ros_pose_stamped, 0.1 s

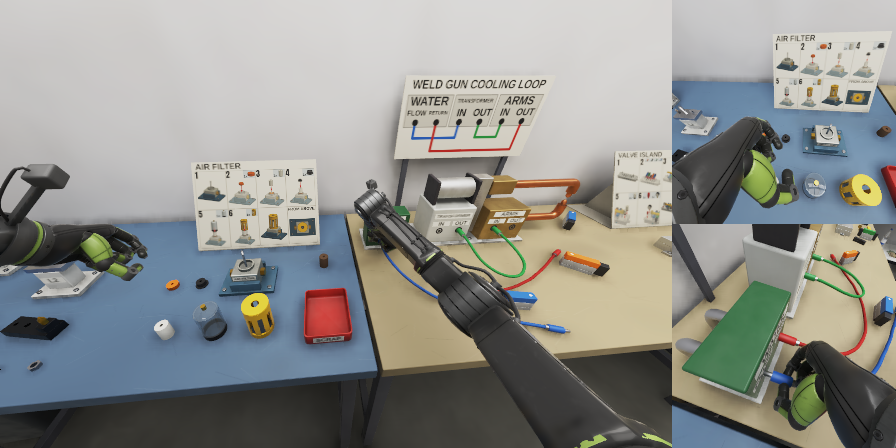R 680 -183 49, 39 22 -89, -2 -97 -25, 1, tips 18 37 105, 18 60 107, 6 45 63, -10 43 56, -22 42 51. L 441 331 218, 11 -50 -86, -90 -42 13, 19, tips 17 -23 107, 17 -70 107, 6 -43 74, -10 -40 66, -21 -39 59. Base. Head -4 34. Camera 111 -4 518, 83 -6 -56, -7 -100 0
right_pose: {position: {x: 0.6803, y: -0.1831, z: 0.0492}, orientation: {x: -0.972, y: 0.034, z: -0.197, w: 0.121}}
right_gripper: {position: 0.0012}
right_thumb: {thumb_x: 0.0176, thumb_y: 0.0367, thumb_z: 0.1049}
right_index: {index_x: 0.0182, index_y: 0.0605, index_z: 0.1066}
right_middle: {middle_x: 0.0063, middle_y: 0.0453, middle_z: 0.0627}
right_ring: {ring_x: -0.0101, ring_y: 0.0426, ring_z: 0.0561}
right_little: {little_x: -0.0220, little_y: 0.0418, little_z: 0.0509}
left_pose: {position: {x: 0.4409, y: 0.3309, z: 0.2184}, orientation: {x: 0.822, y: -0.503, z: 0.184, w: 0.193}}
left_gripper: {position: 0.0190}
left_thumb: {thumb_x: 0.0167, thumb_y: -0.0228, thumb_z: 0.1067}
left_index: {index_x: 0.0168, index_y: -0.0704, index_z: 0.1075}
left_middle: {middle_x: 0.0062, middle_y: -0.0433, middle_z: 0.0740}
left_ring: {ring_x: -0.0099, ring_y: -0.0402, ring_z: 0.0657}
left_little: {little_x: -0.0211, little_y: -0.0391, little_z: 0.0595}
base: {forward: 0.0000, left: 0.0000, turn_left: 0.000}
head: {pan: -0.070, tilt: 0.593}

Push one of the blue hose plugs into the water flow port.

right_pose: {position: {x: 0.6861, y: -0.1835, z: 0.0503}, orientation: {x: -0.972, y: 0.034, z: -0.197, w: 0.121}}
right_gripper: {position: 0.0001}
right_thumb: {thumb_x: 0.0202, thumb_y: 0.0547, thumb_z: 0.0940}
right_index: {index_x: 0.0221, index_y: 0.0431, index_z: 0.0964}
right_middle: {middle_x: 0.0063, middle_y: 0.0453, middle_z: 0.0626}
right_little: {little_x: -0.0213, little_y: 0.0410, little_z: 0.0514}
left_pose: {position: {x: 0.4405, y: 0.3309, z: 0.2186}, orientation: {x: 0.822, y: -0.503, z: 0.184, w: 0.193}}
left_thumb: {thumb_x: 0.0165, thumb_y: -0.0227, thumb_z: 0.1059}
left_index: {index_x: 0.0166, index_y: -0.0703, index_z: 0.1075}
left_middle: {middle_x: 0.0062, middle_y: -0.0436, middle_z: 0.0732}
left_ring: {ring_x: -0.0099, ring_y: -0.0401, ring_z: 0.0654}
left_little: {little_x: -0.0216, little_y: -0.0391, little_z: 0.0594}
base: {forward: 0.0001, left: 0.0000, turn_left: 0.000}
head: {pan: -0.068, tilt: 0.593}
